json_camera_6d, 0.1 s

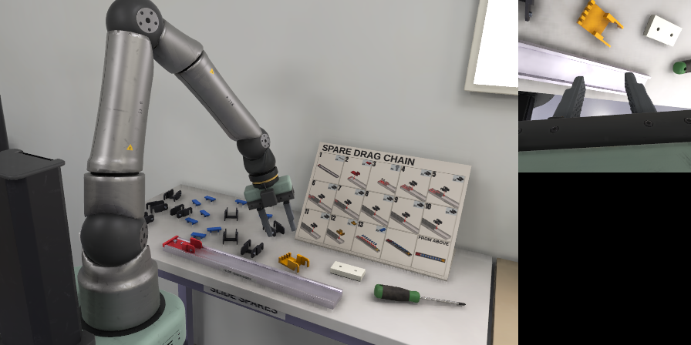R 53 136 1064, 30 92 27, 95 -26 -15, 48. Base. Camera 603, 2 -95 -32
{"arm": {"position": [0.053, 0.136, 1.064], "rotation": [0.071, -0.298, 0.952, 0.953, -0.262, -0.153], "gripper": 0.048}, "base": [0.000, 0.000, 0.000]}

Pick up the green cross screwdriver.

{"arm": {"position": [0.072, 0.137, 1.057], "rotation": [-0.059, -0.246, 0.968, 0.938, -0.346, -0.031], "gripper": 0.052}, "base": [0.000, 0.000, 0.000]}
